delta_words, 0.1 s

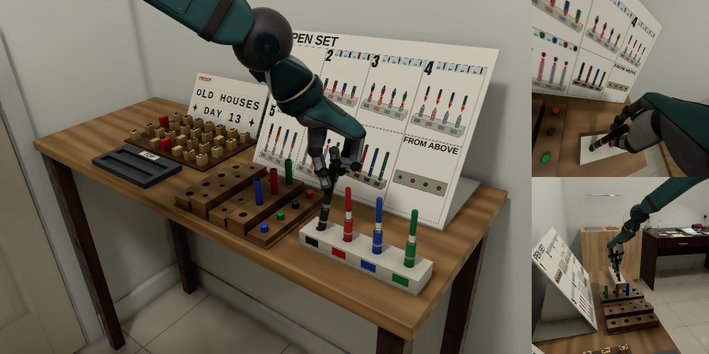R 76 338 594, -10 99 -1, 98 10 15, 0, tips 7 39 124, 24 54 124, 6 45 69. Camera 1257, -3 48 87, 100 7 0

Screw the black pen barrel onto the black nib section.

R right 0 tipaway 0 open 1t511509499i497490497m500500499
